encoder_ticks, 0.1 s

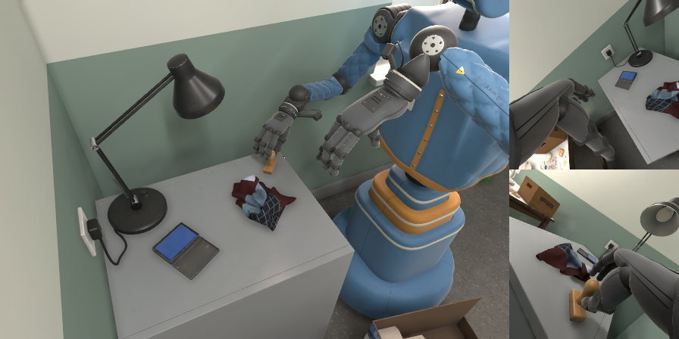R joints 10 30 -14 121 34 -43 -3, 535 -178 65, 44 25 -87, 75 43 50, 45, tips 17 16 124, 26 77 125, 6 78 124, -16 80 121. L joints 111 43 -70 110 73 -98 63, 551 184 371, 0 0 -100, -100 0 0, 96, tips 17 13 122, 29 -106 123, 6 -107 125, -18 -107 121. Torso joints 253. Camera 939 585 824, -30 -65 -69, -91 41 1
2165,2389,1891,3424,2439,1557,2009,45,17,16,124,26,77,125,6,78,124,-16,80,121,3310,2537,1255,3301,2876,933,2759,96,17,13,122,29,-106,123,6,-107,125,-18,-107,121,253

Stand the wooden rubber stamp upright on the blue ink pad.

2164,2388,1892,3427,2436,1555,2010,48,17,14,124,26,79,125,6,79,125,-16,80,121,3310,2537,1255,3301,2876,933,2759,96,17,13,122,29,-106,123,6,-107,125,-18,-107,121,253
